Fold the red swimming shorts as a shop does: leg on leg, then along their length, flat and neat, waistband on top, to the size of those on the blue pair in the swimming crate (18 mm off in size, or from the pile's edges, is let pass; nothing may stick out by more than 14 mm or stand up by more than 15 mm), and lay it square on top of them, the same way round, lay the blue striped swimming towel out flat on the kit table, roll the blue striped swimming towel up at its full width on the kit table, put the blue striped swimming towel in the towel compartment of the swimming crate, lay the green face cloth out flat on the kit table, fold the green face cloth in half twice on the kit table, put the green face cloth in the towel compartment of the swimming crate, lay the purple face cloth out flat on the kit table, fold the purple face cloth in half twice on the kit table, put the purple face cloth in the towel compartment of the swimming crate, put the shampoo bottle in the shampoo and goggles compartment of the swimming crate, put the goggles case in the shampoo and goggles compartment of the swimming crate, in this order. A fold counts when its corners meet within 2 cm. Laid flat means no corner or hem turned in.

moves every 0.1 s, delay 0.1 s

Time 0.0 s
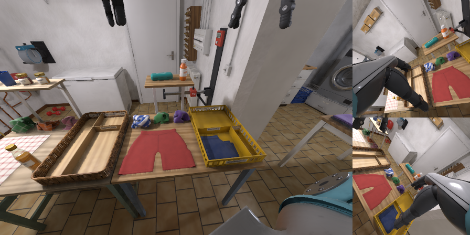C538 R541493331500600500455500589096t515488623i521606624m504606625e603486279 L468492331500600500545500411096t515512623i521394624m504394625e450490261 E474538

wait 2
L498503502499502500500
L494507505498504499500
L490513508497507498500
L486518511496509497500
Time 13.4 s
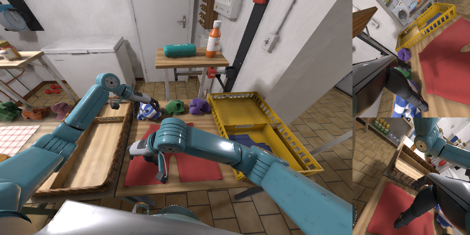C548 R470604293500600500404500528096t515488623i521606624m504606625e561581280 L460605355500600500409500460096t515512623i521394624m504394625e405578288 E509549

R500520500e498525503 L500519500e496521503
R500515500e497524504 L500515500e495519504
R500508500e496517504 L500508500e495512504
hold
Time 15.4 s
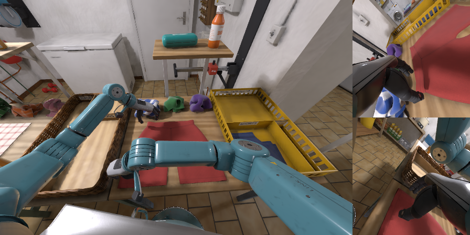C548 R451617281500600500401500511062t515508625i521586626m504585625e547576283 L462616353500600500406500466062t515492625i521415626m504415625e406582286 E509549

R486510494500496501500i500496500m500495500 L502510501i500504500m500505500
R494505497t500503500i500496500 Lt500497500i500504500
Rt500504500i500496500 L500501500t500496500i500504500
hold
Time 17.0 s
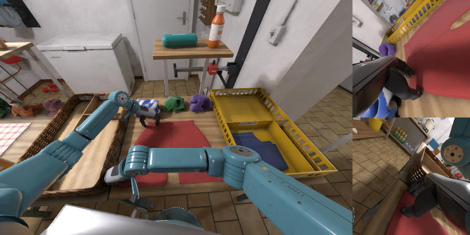C548 R446626280500600500400500504047t515516625i521577625m504578625e543579280 L463626353500600500404500472046t515484625i521423625m504422625e408584285 E509549

hold
Li500499500
R500503500 L500502500
L500503500
R501504500 L500504500
Re500505496
hold
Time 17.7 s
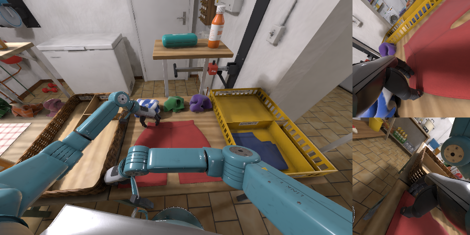C548 R446626280500600500400500503047t515516625i521577625m504578625e542579280 L463626353500600501404500472046t515484625i521423625m504423625e409585285 E509549

hold
R501505501500500500500t501500499 Li501498501
Rt501504500i500498500m500499500 Lt500496499i500501500m500501500
R501504500t501514498i500491499m500496499 Lt501487498i500507499m500504499
Rt502524495i500485497m500493498 Lt501479496i500513498m500507499
Rt503528493i500484496m500491498 Lt501481496i500513498m500507499
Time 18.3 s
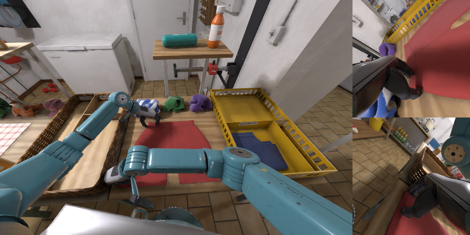C548 R446626280501600500400501503043t515518624i521574625m504576625e542580279 L463626353501600501404501472040t516480624i521425625m504424625e409585285 E509549

Rt502515496i500491498 Lt500491498i500508499
Rt501502501i500499501m500496501 Lt500500501m500503501
Rt499494503i500502502 Lt499504502i500501501
Rt499493503i500503501 Lt499505502i500500501
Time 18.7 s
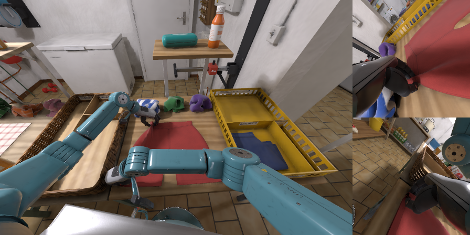C548 R446627279500600500400500503009t516540619i521561623m504568623e542580279 L463626353500600500404501472016t516465621i521435624m504432624e409585285 E509549

Rt499493503i500503501m500500501 Li500499501m500499501
Rt500490503i500506501m500502501 Lt500506501i500497501m500498501
Rt499487503i500508502m500505501 Lt500509501i500494501m500496501
R501503501t500486502i500508501 Lt500509501i500493501m500496501
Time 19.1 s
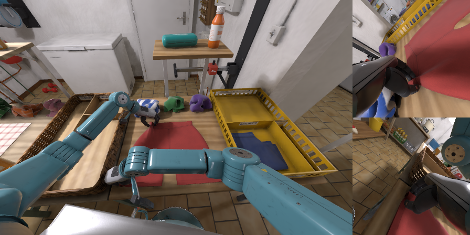C548 R446627279500600500400500503016t516535622i521565624m504567625e542580279 L463626353500600500404501472022t515470623i521434625m504432625e409585285 E509549

Rt500486502m500503500 Li500493501m500495501
Rt500487502 Li500493500
Rt500488502m500501500 Lm499496500
Rt500489501 Li500494500
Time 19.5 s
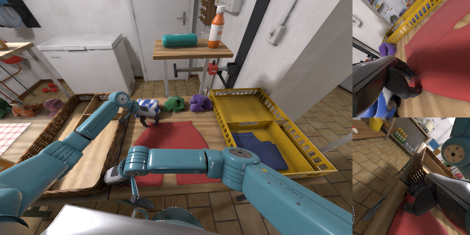C548 R446626279500600500400500503032t515525624i521573625m504572625e542580279 L463626353500600501404500472034t515479624i521430625m505429625e409585285 E509549

Rt500500501i500499500m500499500 Lt500496499i500500501m499500500
Rt501511498i500494499m500497499 Lt501486498i500507500m500504500
Rt501520495i500488497m500494498 Lt502476494i500514497m501508498
Rt500502500i500499500m500499500 Lt502472491i500518495m501510498
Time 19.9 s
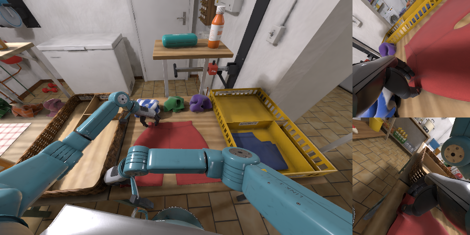C548 R446626279500600500400500503033t515523624i521571625m504571625e542580279 L463626353500600501404501472030t515474624i521429625m504428625e409585285 E509549

Rt500505499i500497500m500498500 Lt501484495i500512497
Rt501507499i500495499m500496500 L499502500t500499500i500503500m500503500
Ri500492498m500495499 Lt499502501i500502500m500501500
Rt501508498i500493498m500495499 Lt499505502i500500501m500500501
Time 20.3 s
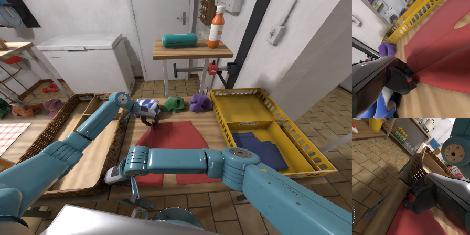C548 R446627280500600500400500503016t516535622i521564624m504567624e542580279 L463627353500600500404500472004t517457620i521439623m505436623e409585285 E509549

Rt501507498i500495499m500496499 Lt498512504i500496502m499499502
Rt501507498i500495499m500496499 Lt498513504i500495502
Rt501509497i499494498m500495499 Lt499507503i500497502
Rt502515494i499489497m500494499 Lt500497500i500499501
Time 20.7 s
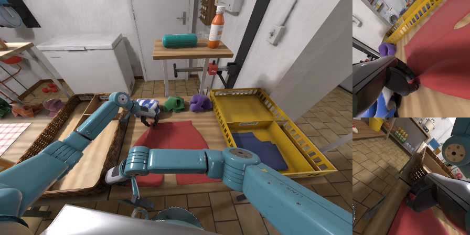C548 R446627280500600500400500503002t516542620i521558623m504561623e542580279 L463626353500600500404500472018t515470624i521439624m504436625e409585285 E509549

Rt502514495m500495499 Lt502485496i500505499m500503499
Rt501511496i500491498 Lt502479493i500509497m500506498
Ri500490497m500497500 Li500509497
Lt502480492i499513495m501507498
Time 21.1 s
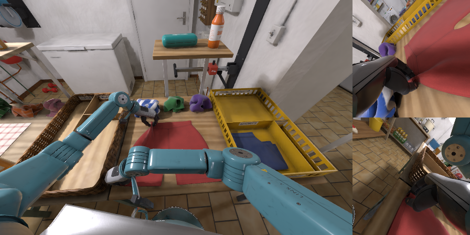C548 R446627280500600500400500503000t516543621i521558624m504557623e542580279 L463626353500600500404500472005t516460622i521441624m504439624e409585285 E509549

Rt502515494i499488496m500496499 Lt503477489i499517493m501508497
Rt503524489i499482493m500492497 Lt504470484i499521490m501510496
Rt504527486i499480491m501491496 Lt504469482i498523489m500511495
Rt504530483i498477489m501490496
Rt504531482i499476488m501490495 Lt505469482m500510496
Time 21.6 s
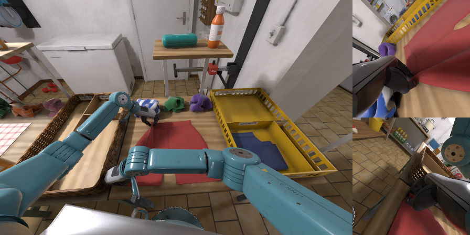C548 R446627280500600500400500503000t516543622i521557624m504555623e542580279 L463626353500600500404500472001t515457622i518441624m505442623e409585285 E509549

Rm500490495 Li498524489m500510496
Rt504532482i498475488 Lt503468482m501510496
Lt503468481m501510495
Rm501489495 Lt504467481i499525488m501510495
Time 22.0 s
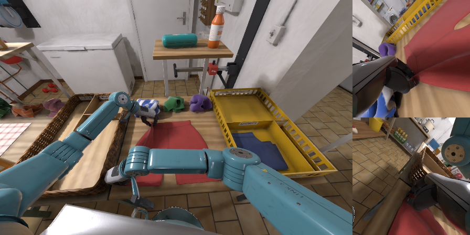C548 R446627280500600500400500503000t516543622i520557625m504555623e542580279 L463626353500600500404500472000t516457622i520442624m504443623e409585285 E509549

Rt505532481i498474487 Li500525488
hold
Rt504533481 Lm500511495
hold
R500502500m499488494
R501495500498499501500 L500499500
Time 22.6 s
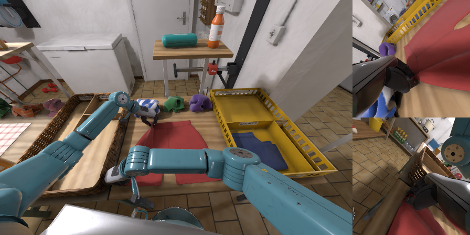C548 R446627280500600500400500503000t516543622i522557625m506555624e542580279 L463626353500600500404500472000t517457622i521442625m504443624e409585285 E509549

R502487501496498502500i497473487 L501495500499500502500
R504481501495497503500t504533480i497473486 L502492501499500503500i498526488
R505478501495497503500t504534480 L503489501
R506478501496498503500i497473486m501489494 L503488501500500502500
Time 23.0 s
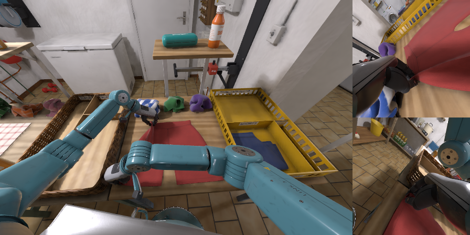C548 R447622280497600496400497501000t516544622i522557625m504553624e544579280 L463624353498600499404498472000t517457622i521442625m504444624e409584286 E509549

R507477501496498503500e510489510 L504488501499500502500t504466480i498526487m501511495
R510476502496498504500e514484513 L506488502499500502500
R513475502496499504500i497472486e519480515 L508488501499500503500t504465480
R518473502496499504500e524480514 L510486501499500503500
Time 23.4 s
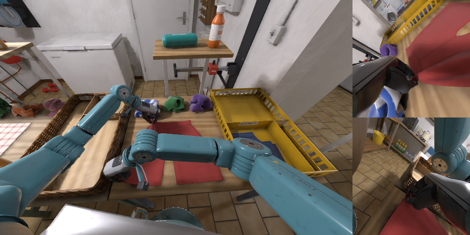C548 R450612280493599490400492498000t516544622i521557626m503553624e549574285 L465619353495600498404495472000t518458622i522443625m505444624e410582289 E509549

R522472502496499504500m502488494e526490507 L512486501499500503500
R525474502496499504500e527499501 L513487502m500512494
R527478502496499504500e528500499 L514489501499500503500t503465479
R528481502497499505500 L515490501499500503500i497527487
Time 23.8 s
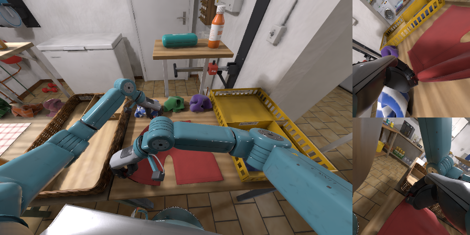C548 R459600281487598484401486498000t516545622i522555625m505553624e560569288 L469614354491600497404491472000t518458623i522442625m505444624e413579293 E509549

R530483503498500505500 L516491501499500503500
R532485503498500504500 L517493501499500503500
R534486503498500504500 L518493501500500503500t503464479m499512494
R535488503498500504500 L518493501500500502500
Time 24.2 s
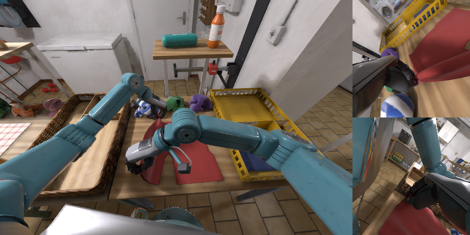C548 R471593282480596481402479498000t516544622i523555625m506553624e574569287 L476610354487599496405486472000t518458623i522443625m506444624e419577297 E509549

R536490502498500504500 L519494502499500502500
R537493503498500504500 L519496502499500503500i498527486
R537495503498500504500 L519498501499500503500
R536499502499500503500 L519499501500500503500
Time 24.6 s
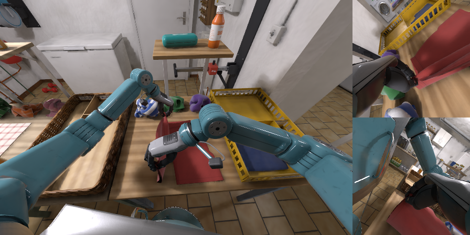C548 R486588283474594479404473498000t516544622i523555625m506553624e589569281 L484607355483598495406482473000t517458623i521443625m505445624e426575300 E509549

R535503502500501503500 L519501501500500503500
R536506503500501503500 L518502501499500503500
R536508503501501502500 L518503502499500502500
R536510502501501502500 L519505502499500502500
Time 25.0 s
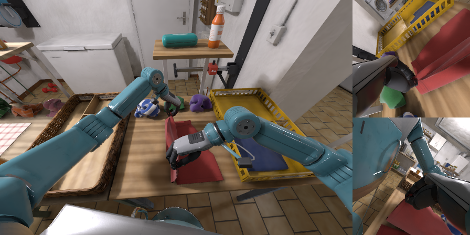C548 R502589284468593479405468500000t516544622i523555625m506553624e603570270 L491608355478597494406478473000t517458623i520442625m505445624e433573303 E509549

R534512502501501502500 L518505501500500503500
R532513502501501502500 L517506501500500503500
R530514502501501502500e519495475 L515506501500500502500
R527515501501501501500 L514506501499500502500
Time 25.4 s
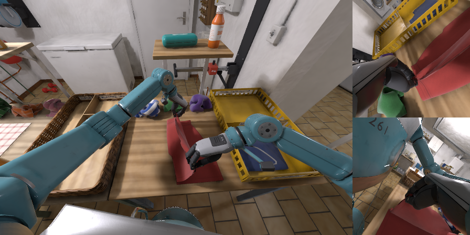C548 R516594285465592481407465501000t516544622i523555625m506553624e614570258 L499610356475596493407474473000t517458623i520443625m505445624e441571304 E509549

R525518501502501500500 L513508501499500503500
R523521501503502500500 L512510501500500503500
R521524501503502500500 L511511501500500503500
R519526501503502500500 L510512501499500503500
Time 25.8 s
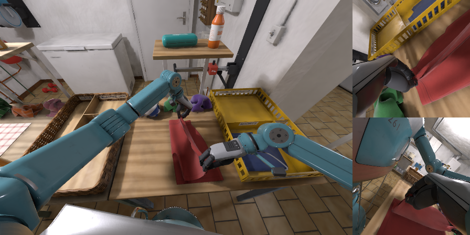C548 R527601286463592485407463501000t516544622i523555625m506553624e620568249 L504613356471595492408470473000t517458623i520443625m505445624e448569305 E509549

R517526501503501500500 L508512501499500502500
R511517500 L505508500500500501500
hold
hold
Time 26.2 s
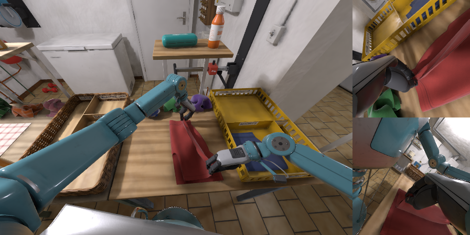C548 R533611286463592489407463501000t516544622i523555625m506553624e622569243 L508618356468594491409467474000t517458623i520443625m505445624e453568305 E509549

hold
hold
R487490499499500499500 L494495500500500499500
R474479498498499498500 L488490499501500497500
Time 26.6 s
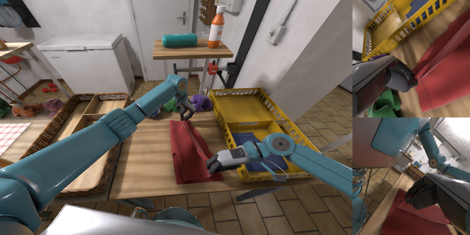C548 R533611286463592489407463502000t516544622i523555625m506553624e622569243 L508618356468594491409467474000t517458623i520443625m505445624e453568305 E509549

R468475498497498498500 L485489499501500496500
R469477498497498499500 L486491498501500496500
R471480498496498499500 L488492499501500496500
R471483498496498499500e484500528 L487494499501500496500
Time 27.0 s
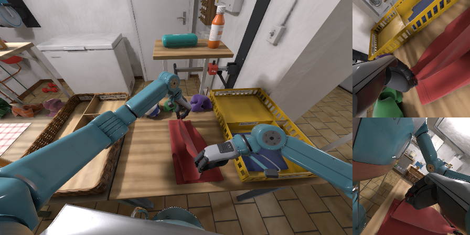C548 R520601285466593484406466501000t516544622i523555625m506553624e617571252 L502613356474596493408473473000t517458623i520442625m505445624e445571304 E509549

R470485499498499498500 L485495499500500496500
R469486499499499498500 L484496498500500497500
R468487498499499498500 L483496499501500497500
R470488498498499498500 L484497499501500497500
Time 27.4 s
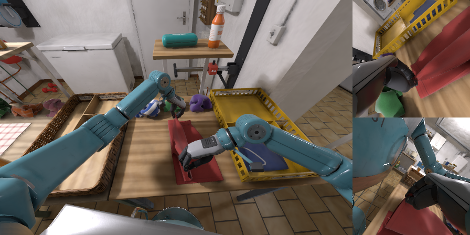C548 R508594284469593480405469500000t516544622i523555625m506553624e609570264 L496611355479598494406478473000t517458623i520442625m505445624e438573303 E509549

R476491498498499498500 L487499499500500497500
R484494499499499498500 L492499499500500497500
R495499500500500500500 L497501500500500499500
R504504500501501502500 L502502500500500502500
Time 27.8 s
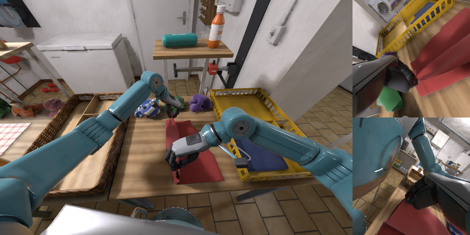C548 R499591284473594478404472499000t516544622i523555625m506553624e600570273 L491610355483598495405482473000t517458623i520442625m505445624e432575301 E509549

R511509500501501504500 L507504501499500503500
R515512500501501504500 L509505501499500503500
R518515501501501503500 L509507501499500503500
R520516501501501503500 L510507500500500503500
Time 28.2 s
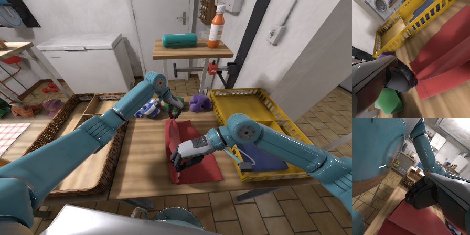C548 R504595284468593480406467500000t516544622i523555625m506553624e604572268 L494612355479598494406478473000t517458623i520442625m505445624e435574302 E509549

R520516501501501503500 L510507500500500503500
R519516501501501503500 L510507501499500503500
R517515501502501502500 L508506501499500503500
R516514501502502501500 L508505501499500502500
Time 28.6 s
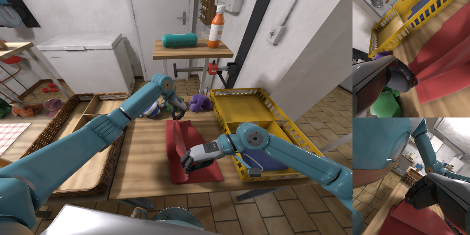C548 R511602285463591482407463501000t516544622i523555625m506553624e610574259 L498615355475596492407474473000t517458623i520442625m505445624e440573303 E509549

R515514501503502501500 L507505501500500502500
R515514501503501501500 L507505500500500503500
R515514501503501501500 L507505500499500503500
R515514500503501501500 L507505501499500503500
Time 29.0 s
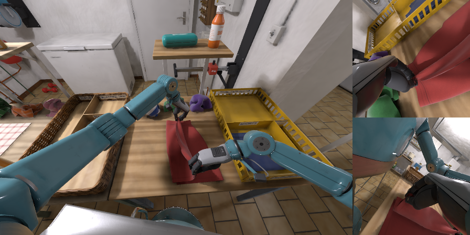C548 R518608285462591486408461501000t516544622i523555625m506553624e615574252 L501618355471595492408470474000t517458623i520442625m505445624e444572303 E509549

R515514500503501501500 L507504501500500503500
R514513501502502501500 L506504500500500503500
R508509501
R503503500 L501501500
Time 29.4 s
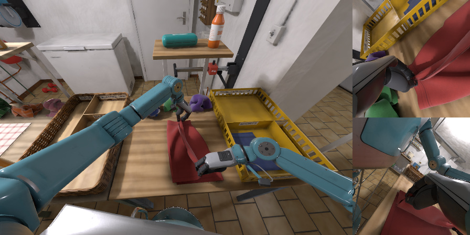C548 R524613286460591490408460502000t516544622i523555625m506553624e617574246 L503619356467594491410466474000t517458623i520442625m505445624e449570304 E509549

hold
R500500500501500500500
hold
hold
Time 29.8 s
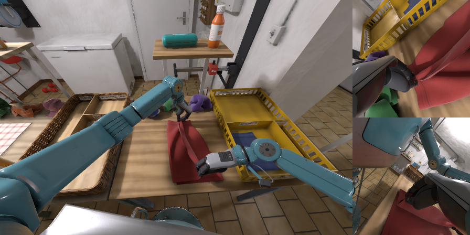C548 R524614286460591491408460501000t516544622i523555625m506553624e618574245 L503619356467594491410466474000t517458623i520442625m505445624e449570304 E509549

hold
R504503499 L502502501499500501500
R509507499502501500500 L505503501
R511509499 L507503501500500502500
R511509499502502500500 L506504501500500502500
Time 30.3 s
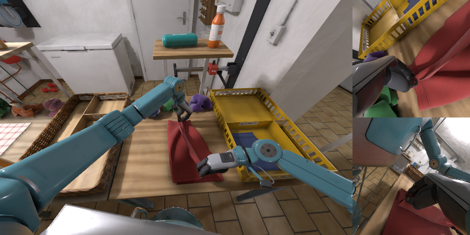C548 R526615285460591492408460501000t516544622i523555625m506553624e619574243 L504620356466594490410465474000t517458623i520442625m505445624e451569304 E509549

R510509500503502500500 L505504501499500502500
R510509499 L505504500
R511509499502501500500 L506504500500500502500
R511509499502502500500e505495493 L506504501e509492502
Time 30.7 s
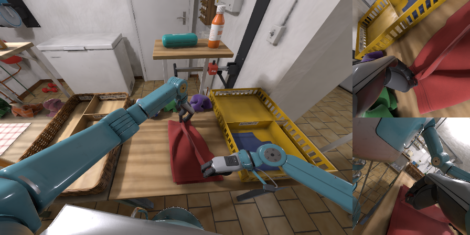C548 R530619285460591496409460502000t516544622i523555625m506553624e620574240 L506622356464593489411462475000t517458623i520443625m505445624e455567304 E509549

R510509499503502500500 L506504501500500502500e509490502
R510509499 L505504501e510492502
R506506499501501500500 L503502501500500501500e507495500
Le503498500
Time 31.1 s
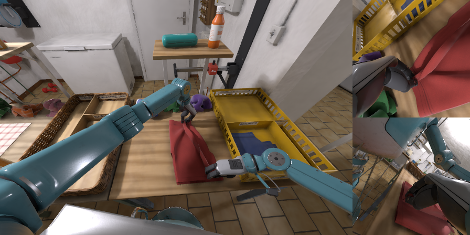C548 R535623285459591500409459503000t516544622i523555625m506553624e622572236 L509624356461591489412460475000t517458623i520443625m505445624e459564305 E509549

R500500500
hold
hold
R500500500500500496500 L500500500500500496500i499527486
R500499500500500491500t503525487i497480490m499492496 L500500500502500492500t502473486i499521490m500508496
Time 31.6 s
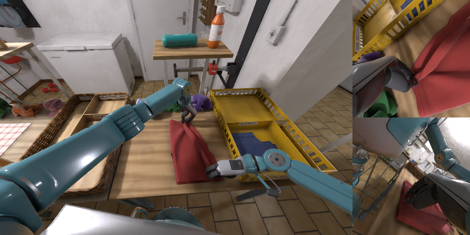C548 R535623285460591501409460503000t516544622i523555625m506553624e622572236 L509624357461591489412459475000t517458623i520442625m505445624e460564305 E509549

R501498501500500489500t500503498i498496497m499503500 L501500500502500491500t499495497i500505497m500498499
R502498500500500489500t499493502i499501500m499504501 L502499500502499491500t497505501i498500500m500497501
R503499500500500489500t499485502i499508500m500510501 L504499500502500491500t496513501i497493500m500492501
R504499500499500489500t500489502i500504500m500505501 L504499499503500491500t497510501i498496500m500496501
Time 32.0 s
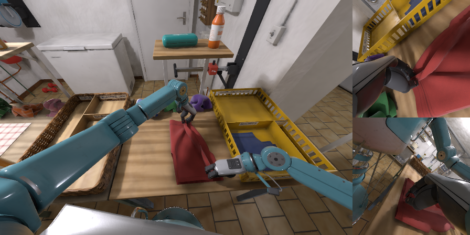C548 R536623285473596501404473503000t515542623i521557625m504556625e623570239 L510624357472596492408471473003t517460623i523442625m504442624e454569304 E509549

R504498501499500490500t500488501i500508500m500507500 L504498500503500491500t498513500i498491500m500493500
R504498501500500490500t500497500i500502500m500502500 L505499500502500491500t499504500i499497500m500498500
R506498501500500492500t500494500i500506500m500506500 L508498500502499492500t500506500i500494500m500494500
R510498501499501494500t500499500i500502500m500502500 L511498500502499493500t501501500i501498500m500497500
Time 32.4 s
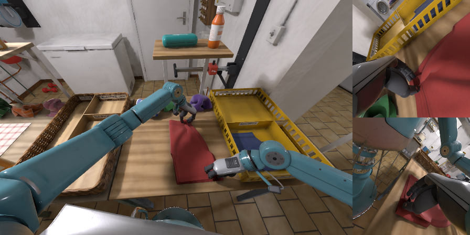C548 R538623286488599500401488503020t515529624i521564625m504564625e622569243 L512623357485599496405484473024t514473624i520434625m504435625e449573302 E509549

R513497501499502495500t500494500i500507500m500507500 L514497501502499494500t501506500i500493500m500492500
R514496501500502495500t500498500i500502500m500502500 L516497501502498494500t500502500i500498500m500497500
R512496501500501495500t500493500i500507500m500507500 L513497500502498494500t500507500i500493500m500493500
R510495501500502496500t500491500i500508500m500508500 L509496500502498494500t500507500i500493500m500494500
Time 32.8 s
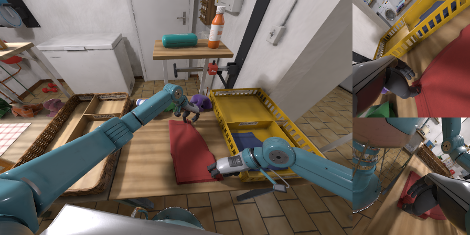C548 R544621286497600500400497505030t515524624i521569625m504570625e624565242 L519622357495600499405495470034t515478624i521429625m504429625e449575301 E509549

R507492501500506498500 L505493500501495496500i500494500
R505490501500509499500 L502490498500492498500
R503486502500511500500 L500487497500491500500
R502482504500512500500 L499484496500491500500
